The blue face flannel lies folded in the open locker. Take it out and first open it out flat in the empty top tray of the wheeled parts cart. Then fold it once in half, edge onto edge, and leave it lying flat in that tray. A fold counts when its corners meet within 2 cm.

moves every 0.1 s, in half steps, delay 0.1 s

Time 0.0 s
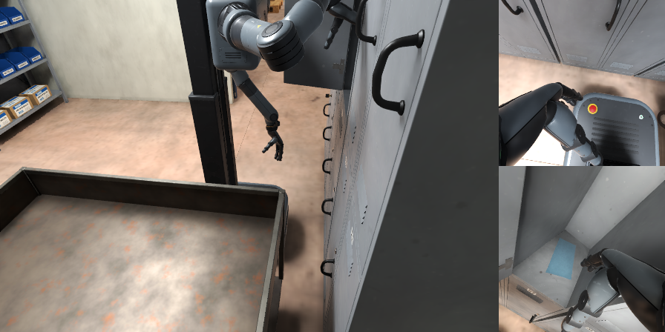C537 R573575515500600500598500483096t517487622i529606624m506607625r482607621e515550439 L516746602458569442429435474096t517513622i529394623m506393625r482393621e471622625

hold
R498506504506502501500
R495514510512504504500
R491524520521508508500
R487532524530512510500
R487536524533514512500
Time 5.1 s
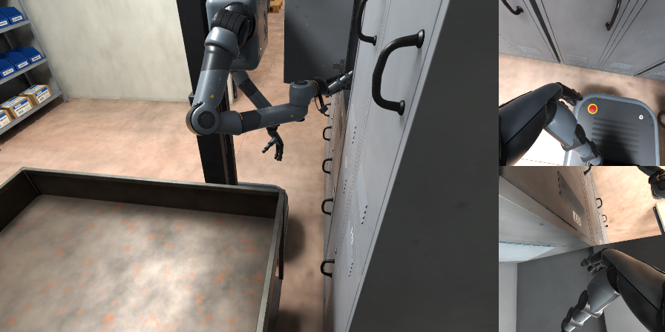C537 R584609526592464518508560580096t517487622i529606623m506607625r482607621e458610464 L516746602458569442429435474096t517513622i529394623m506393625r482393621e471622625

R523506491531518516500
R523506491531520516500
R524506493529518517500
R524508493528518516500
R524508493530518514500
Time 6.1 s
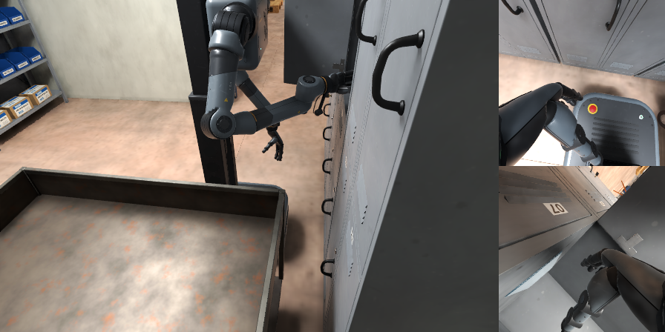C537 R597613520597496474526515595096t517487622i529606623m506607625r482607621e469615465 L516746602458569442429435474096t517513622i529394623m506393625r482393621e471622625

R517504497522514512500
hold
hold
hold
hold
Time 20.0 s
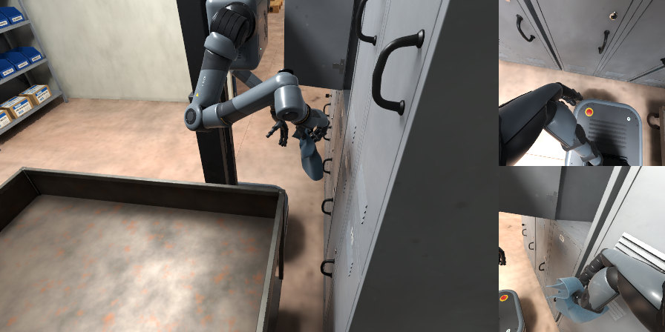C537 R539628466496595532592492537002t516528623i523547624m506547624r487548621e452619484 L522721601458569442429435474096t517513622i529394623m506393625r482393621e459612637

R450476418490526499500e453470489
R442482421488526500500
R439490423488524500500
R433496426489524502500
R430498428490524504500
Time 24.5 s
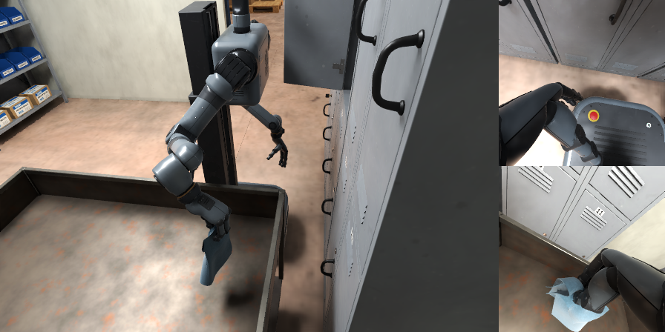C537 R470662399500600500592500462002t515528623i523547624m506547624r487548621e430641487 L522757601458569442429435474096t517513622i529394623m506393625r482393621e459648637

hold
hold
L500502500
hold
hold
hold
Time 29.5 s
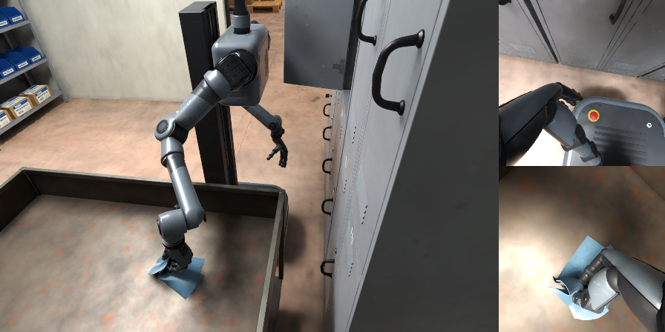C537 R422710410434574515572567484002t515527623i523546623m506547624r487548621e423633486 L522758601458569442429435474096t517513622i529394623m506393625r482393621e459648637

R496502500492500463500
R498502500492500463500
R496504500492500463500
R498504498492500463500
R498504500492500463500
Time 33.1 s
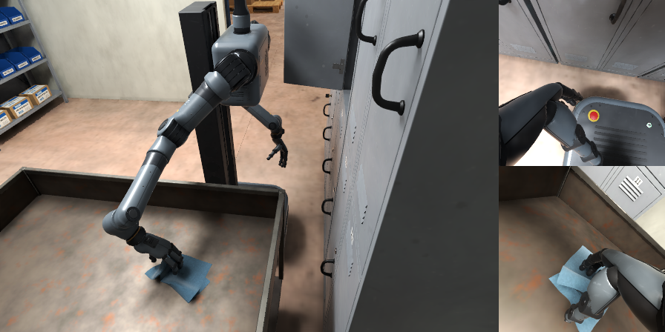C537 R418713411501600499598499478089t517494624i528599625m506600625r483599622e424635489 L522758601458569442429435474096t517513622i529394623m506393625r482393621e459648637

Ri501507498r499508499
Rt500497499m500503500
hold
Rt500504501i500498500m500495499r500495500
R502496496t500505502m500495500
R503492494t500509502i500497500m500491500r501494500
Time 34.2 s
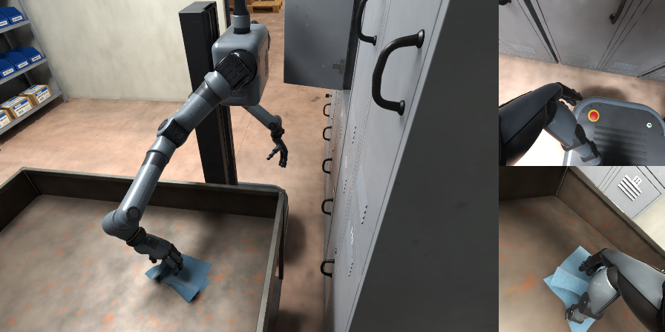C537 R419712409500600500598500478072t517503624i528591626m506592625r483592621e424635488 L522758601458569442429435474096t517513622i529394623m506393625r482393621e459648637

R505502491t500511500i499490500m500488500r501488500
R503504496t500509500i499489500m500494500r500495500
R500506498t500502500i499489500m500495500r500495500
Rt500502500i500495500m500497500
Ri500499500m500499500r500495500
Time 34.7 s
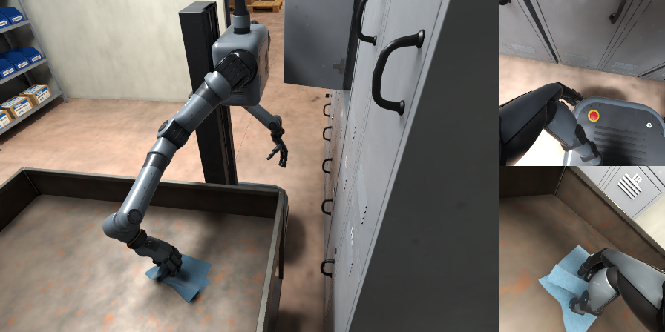C537 R420713407500600500598500478044t517516624i526577625m506577625r485577621e425635485 L522758601458569442429435474096t517513622i529394623m506393625r482393621e459648637

Rt501516497i499492498m500495499r500495500
Rt502528493i499484497m500491498r500495500
Rt500498500i500500501m500499500r500502500
Ri501506501m500503501
Rt499482503i501508501
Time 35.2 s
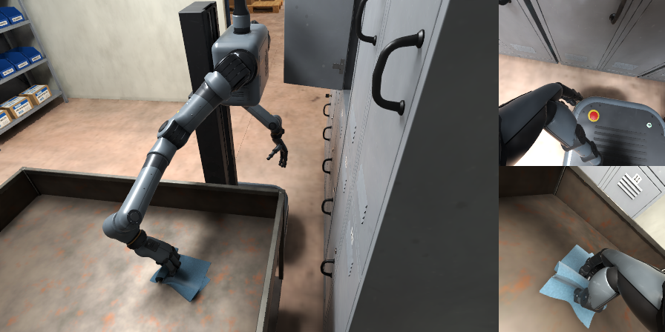C537 R420713407500600500598500478019t518533621i525568624m506570623r485572621e425635485 L522758601458569442429435474096t517513622i529394623m506393625r482393621e459648637

Rt500493501i500503500
Rt500499500
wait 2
R500502500
R500506500
R502508500
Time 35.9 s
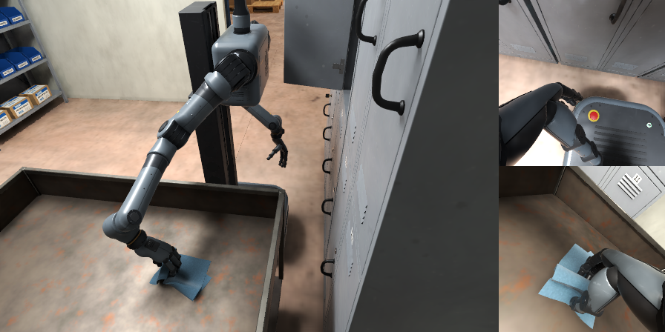C537 R420713407500600500598500478040t517519623i526575625m506574625r485575621e425635485 L522758601458569442429435474096t517513622i529394623m506393625r482393621e459648637

R502508500
R500508500
R500508500
R500510500
R500500500
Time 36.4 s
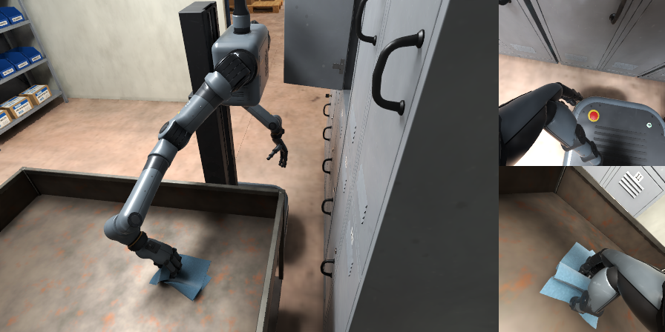C537 R420715407500600500598500478040t517519623i526575625m506574625r485575621e426635484 L522758601458569442429435474096t517513622i529394623m506393625r482393621e459648637

hold
hold
hold
hold
Ri500499500
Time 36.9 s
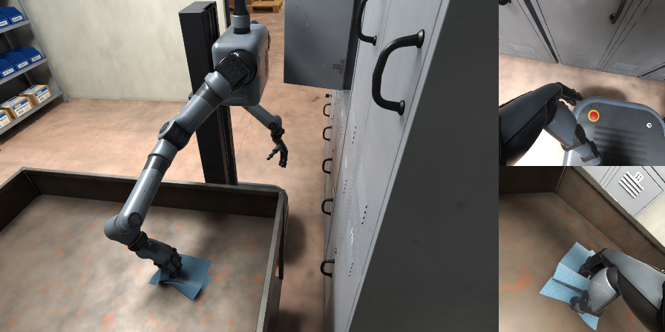C537 R420715407500600500598500478040t517519623i526575625m506574625r485575621e426635484 L522758601458569442429435474096t517513622i529394623m506393625r482393621e459648637

hold
R500496500
R500490500502498500500
R508490497
R517496494
R516504496
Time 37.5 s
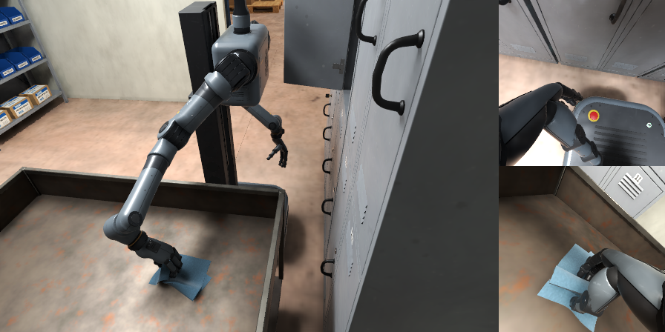C537 R421713407500600501598500479039t517519623i526574625m506574625r485575621e426635484 L522758601458569442429435474096t517513622i529394623m506393625r482393621e459648637

R508508497
R500508500
hold
hold
R500500500
R500502500
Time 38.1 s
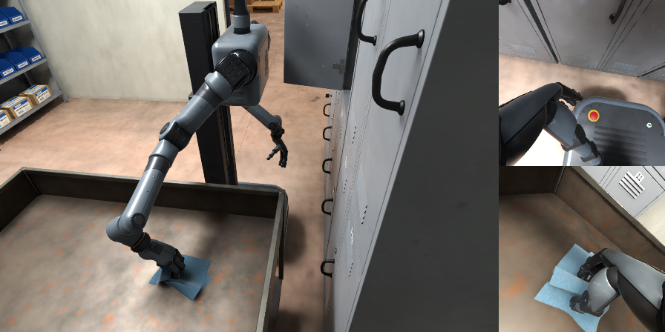C537 R422715406500600501598500479039t517519623i526574625m506574625r485575621e427636484 L522758601458569442429435474096t517513622i529394623m506393625r482393621e459648637

R500502500498502498500
R500504500i500501500
Rt500499500i500502500m500501500r500501500
Rt500492500i501508500m500507500r499506500
Rt500497500i500503500m500501500r500501500
Rt500491500i501507500m500505500r500505500
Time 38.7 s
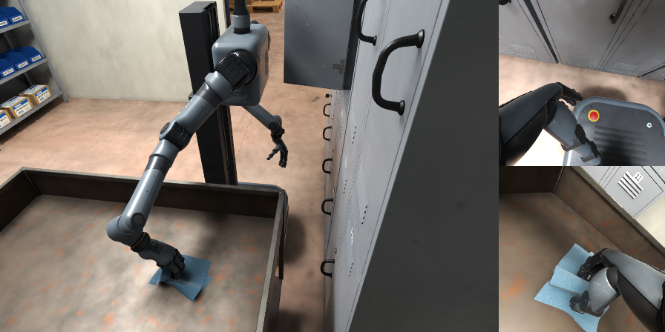C537 R422715406501600499598499478042t517518623i526577625m506577625r485577621e427636484 L522758601458569442429435474096t517513622i529394623m506393625r482393621e459648637

R500504502t500495501i500503500m500501500r500501500
Rt500489500i501509500m500507500r499507500
Rt500494500i500505500m500502500r500502500
R498506502500500498500t500490499i501505500m500506500r499506500
Ri500500499m500503500r500503500
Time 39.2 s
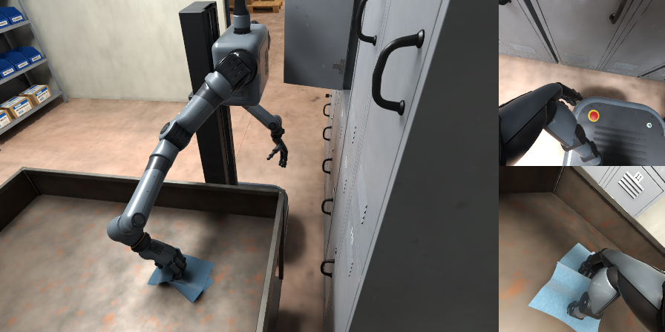C537 R422715406501600499598499478060t517507624i527586625m506583625r484583621e427636484 L522758601458569442429435474096t517513622i529394623m506393625r482393621e459648637

R500504500500500498500t500489499i500505500m500510500r499508500
R500504500500500496500t500485498i501510500m500516499r499511500
R496504502499500494500t501482497i501514500m500522498r499515500
R492504503499500490500t501482495i501511500m500524498r499513500
R485504506499500490500t501487495m500510500
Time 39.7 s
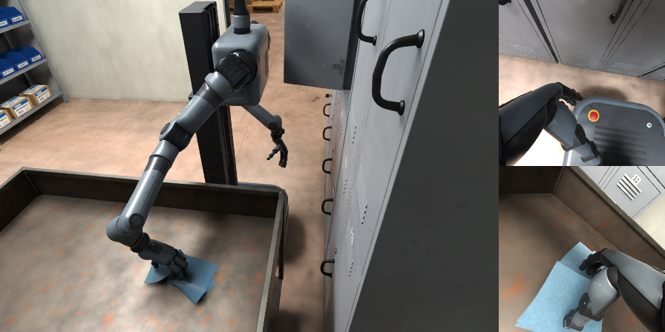C537 R422715406503600499597497478093t516489621i528597625m506600624r483597621e427636484 L522758601458569442429435474096t517513622i529394623m506393625r482393621e459648637

R479504509499500492500i500505499m500500501r499506500
R473504511t501500499m500495501
R471504512t501506503m500496501
R469506512t501509505
R469506512500500498500t501511505
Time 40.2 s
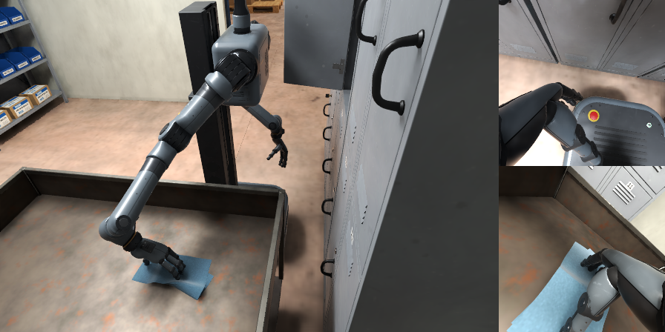C537 R416715408508600498597492478096t517479617i529606624m506608624r482607621e427634480 L522758601458569442429435474096t517513622i529394623m506393625r482393621e459648637

R473508511t501511504
R477510511t501510503
R485512510
R495512507t501504501
hold
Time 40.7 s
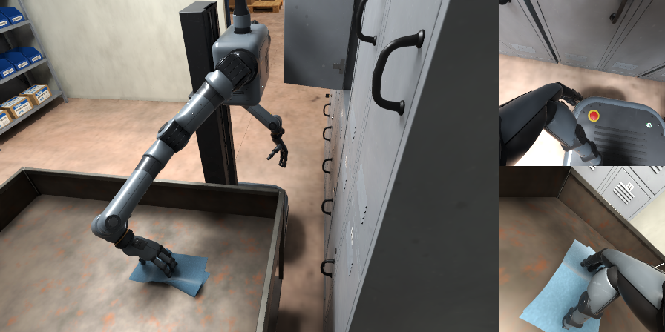C537 R410715410507600497597492478096t517493623i529606624m506607625r482607621e427632477 L522758601457569442429435474096t517513622i529394623m506393625r482393621e459648637

Rt502500500
hold
Rt502499500
Rt502498499
hold
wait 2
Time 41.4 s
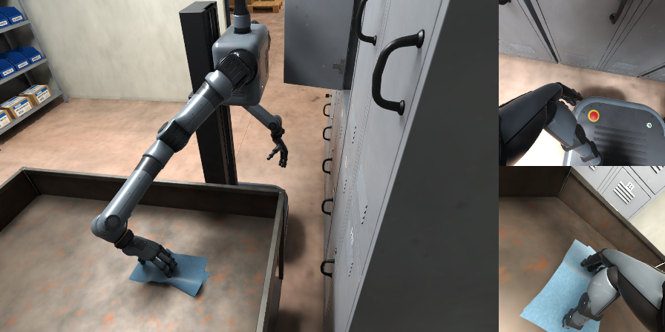C537 R410715410507600498597493478096t517492622i529606624m506607625r482607621e427632477 L522758601457569442429435474096t517513622i529394623m506393625r482393621e459648637

Rt502500500
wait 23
Rt503500500
hold
hold
hold
hold
hold
hold
hold
Rt502500501
hold
hold
hold
hold
Rt501501500
hold
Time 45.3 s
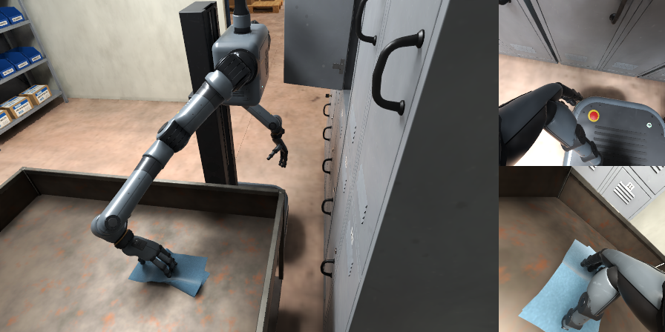C537 R410715410507600498597493478096t518491622i529606624m506607625r482607621e427632477 L522758601457569442429435474096t517513622i529394623m506393625r482393621e459648637

hold
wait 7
R500500504502504496500t501504501i500497501m500496500r500496500
R502488504502508498500t501506502i500496501m500494500r500495500
R506476501502516500500i500496501r500495500
R510468501502524500500t499502502m500497500r500497500
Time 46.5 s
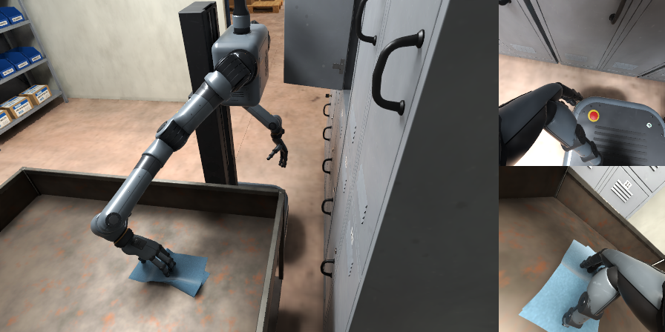C537 R410713410507600499596493474090t518495623i528600625m506602625r482603621e426632480 L522757601458569442429435474096t517513622i529394623m506393625r482393621e459648637

R512472499502530500500t498498500
R512480497502534502500i500503499m500498500r500498500
R513486494502534502500t499502500i501504499m500499500
R515486494502534502500t500509501i500501500m500498500r500498500
R518486496500536502500t500501500i500501499
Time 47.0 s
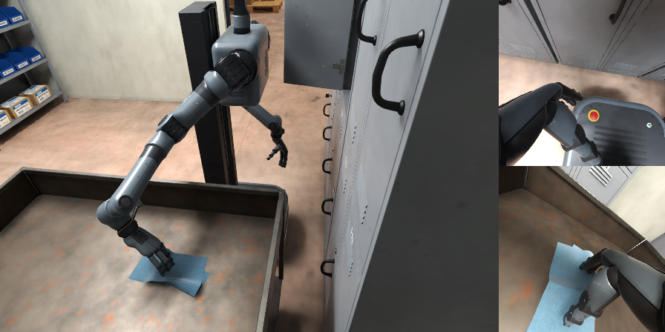C537 R413707409504600500585496447086t517496624i528598626m506600625r483600621e422635495 L522757601458569442429435474096t517513622i529394623m506393625r482393621e459648637

R516488496500536502500t500505501m500497500r500498500
R516490496502534502500t500496499i500503499m500499500
R518490496502534502500t500498499i500503498m500498500r500498500
R518492498500534502500i500503498m500499500
R518492498500534500500t500500499i500502498m500498500r500498500
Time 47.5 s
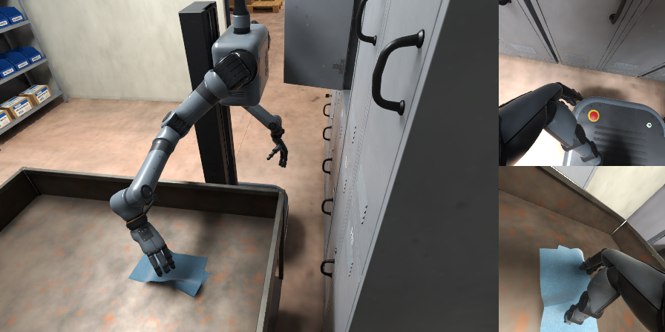C537 R418704408502600500562499422082t517497624i528595627m506597625r483597621e423637507 L522757601458569442429435474096t517513622i529394623m506393625r482393621e459648637

R518494498500534500500t500501500i500503498m500499500
R518494498500536500500i500504498m500499500
R518496500500536500500t500503501i501508498r500499500
R518496500502534500500t500511501i501503499m500497500r500498500
R518498500502534500500t500501500i500503498m500499500
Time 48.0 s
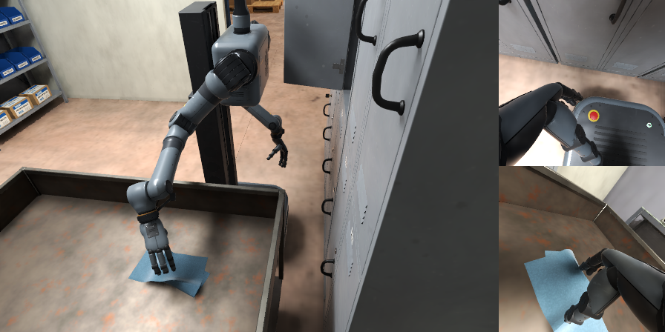C537 R422702408502600500533500406080t517500624i528597626m506596625r483595621e427641515 L522758601458569442429435474096t517513622i529394623m506393625r482393621e459648637

R518498500500534500500i500500499m500499500e520514520
R518498502500534500500i500503498e514508518
R518498502500536500500t500499500i500501498m500499500r500499500e512508517
R518498500500536500500t500503500i500504499e514510512
R518498500500534500500t501514501i501500500m500496500r500499500e513510509
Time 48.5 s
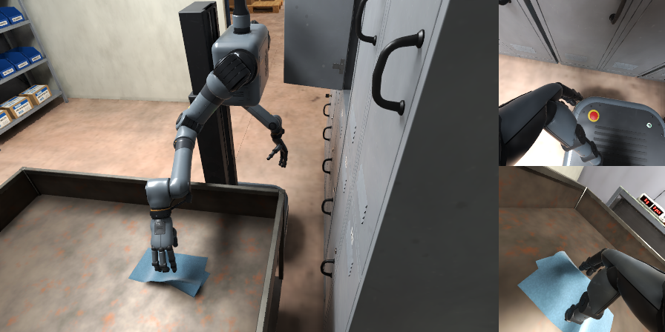C537 R427701408502600500501500400077t517500624i528594627m506594625r483594621e432645520 L522758601458569442429435474096t517513622i529394623m506393625r482393621e459648637

R514498500500528500500t500500499i500502499m500499500r500499500e511508505
R510500501500520500500e508506501
R506500501t500493499
Rt500497500i500499499
Ri500497499
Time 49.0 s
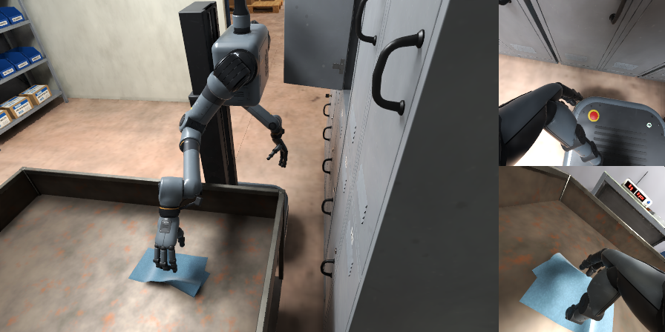C537 R430701408502600500482500402076t517501623i528595625m506592625r483593621e435647521 L522758601458569442429435474096t517513622i529394623m506393625r482393621e459648637

Ri500497499
Ri500503500
Rt500499500i500505500m500501500r500498500
Rt500494500i501506500m500505500r501484497
Rt500490499i501505500m500510500r503457480
Rt500489499i500505500m500512500r503454460
Rt500492499i501505499m500510500r502469451
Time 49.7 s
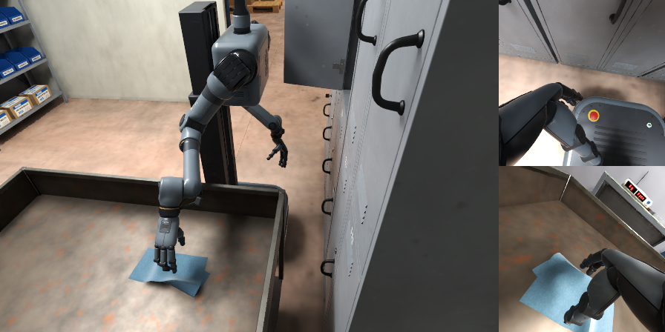C537 R430701408502600500482500402087t517495623i529601625m506597625r485571616e435647521 L522758601458569442429435474096t517513622i529394623m506393625r482393621e459648637

Rm500505500
Rr500498486
Rr500500496
Rr500500499
hold
hold
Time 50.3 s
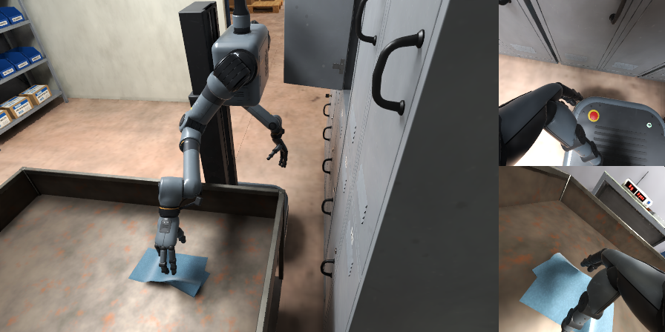C537 R430701408502600500482500402096t517488622i529606624m506607625r487540567e435647521 L522758601458569442429435474096t517513622i529394623m506393625r482393621e459648637

R498508498t500502501i500498501m500498500
R496516498t500507502e492494497
R494524499500502502500i500496501m500496500e483488496
R492528499i499493501m500493500e481484494
R492530497498500502500t500503500i500496500m500490500e481484494
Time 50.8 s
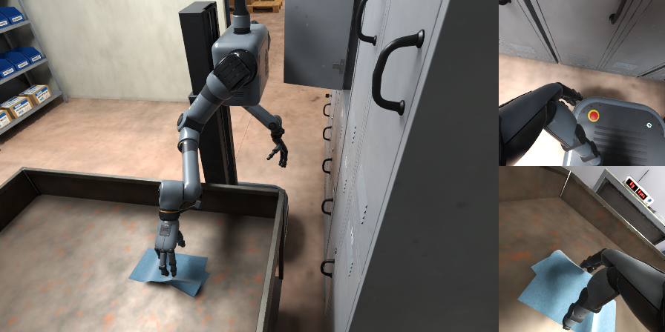C537 R429705408501600500481500402092t517493624i528600625m506603625r487540567e433646521 L522758601458569442429435474096t517513622i529394623m506393625r482393621e459648637

R492530497t500505500i500497499m500494500e483486494
R492524499498500502500t500508500i500497498m500495500e487490493
R494516499t500503500i500499499m500500499e491494495
R496508500t500505501m500493500r500500499e496496498
Rt500499499i500501499m500498500r500500499
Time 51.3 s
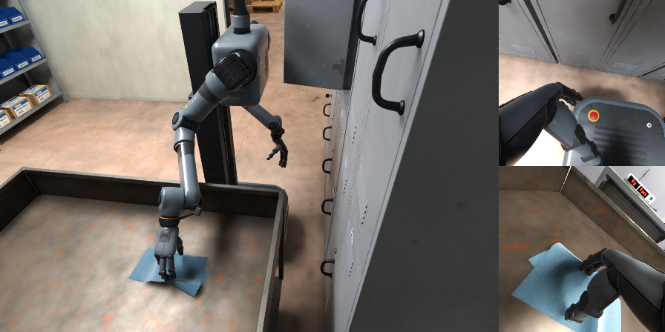C537 R427711407500600499481499402077t517500624i528593626m506595624r487540567e429642519 L522758601458569442429435474096t517513622i529394623m506393625r482393621e459648637

Rt500500499i500499499m500498500r500500501
Ri500498499r500500501
Rt500504500i500497500m500495500r500500499
R502502500t500501500i500499500m500499500r500500499
R502506500m500501500
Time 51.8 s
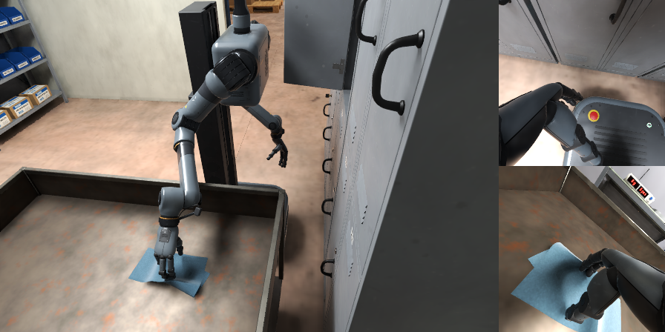C537 R427711407500600499481499402071t517503624i528591625m506589624r487540566e429642519 L522758601458569442429435474096t517513622i529394623m506393625r482393621e459648637

R500508500r500500501
R500510500
R500512500
R500512500
R500498500
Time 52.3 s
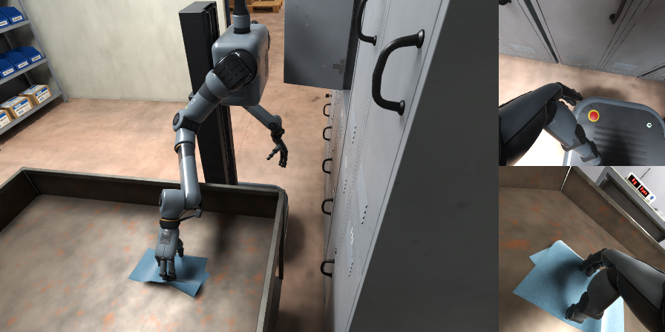C537 R427714407500600499481499402072t517502624i528591625m506591624r487540567e430643518 L522758601458569442429435474096t517513622i529394623m506393625r482393621e459648637

hold
hold
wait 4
R500502500
R500506500
R500506500
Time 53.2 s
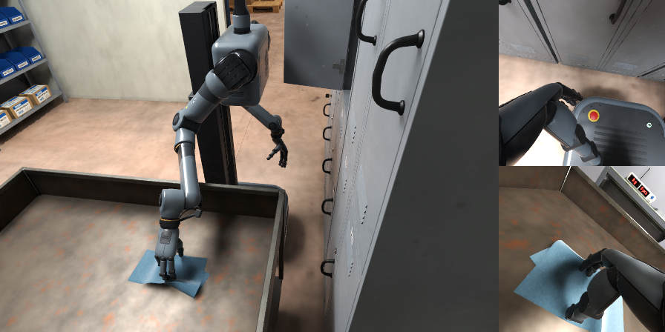C537 R427713407500600499481499402073t517502624i528591625m506591624r487540567e430643518 L522758601458569442429435474096t517513622i529394623m506393625r482393621e459648637

R500506500t500503500i500496500m500496500
Rt500504500i500495500m500495500
Rt500504500i500495500m500495500
Rt500501500i500499500m500499500
Rt500510500i500494500m500495500r500500498
